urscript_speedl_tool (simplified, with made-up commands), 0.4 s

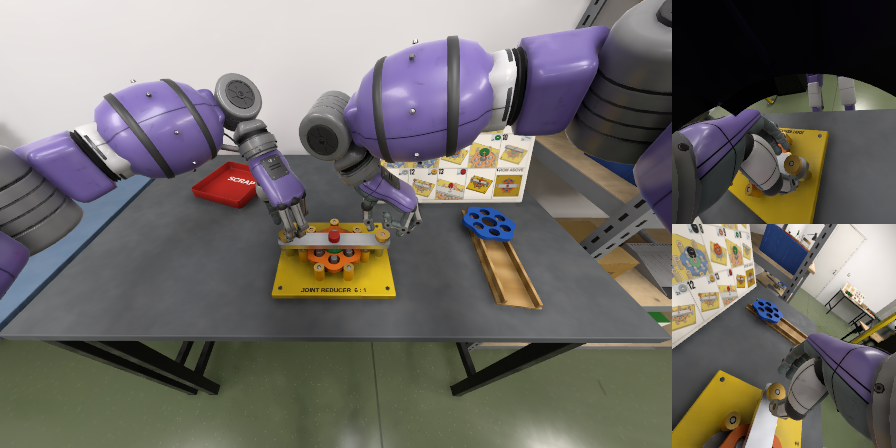R 97 314 307, 0 100 0, 99 0 -11, 40, tips 15 19 124, 24 74 125, 7 74 125, -10 40 66. L -101 316 310, 0 100 0, -69 0 72, 39, tips 15 -20 124, 24 -74 125, 6 -74 125, -10 -40 67. Base. Head 0 45. Camera 414, 0 71 71, 100 0 0

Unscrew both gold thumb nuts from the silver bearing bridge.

right: speedl(in_tool([0.001, -0.001, 0.038, 0.00, 0.00, 0.00]), a=5)
right: rq_move(149)
right: set_thumb([0.000, 0.000, 0.000])
right: set_index([0.000, 0.000, 0.000])
right: set_middle([0.000, 0.000, 0.000])
right: set_ring([0.000, 0.000, 0.000])
left: speedl(in_tool([0.001, -0.001, 0.039, 0.00, 0.00, 0.00]), a=5)
left: rq_move(150)
left: set_thumb([0.000, 0.000, 0.000])
left: set_index([0.000, 0.000, 0.000])
left: set_middle([0.000, 0.000, 0.000])
left: set_ring([0.000, 0.000, 0.000])
set_base([0.000, 0.000, 0.000])
set_head([0.00, 0.00])
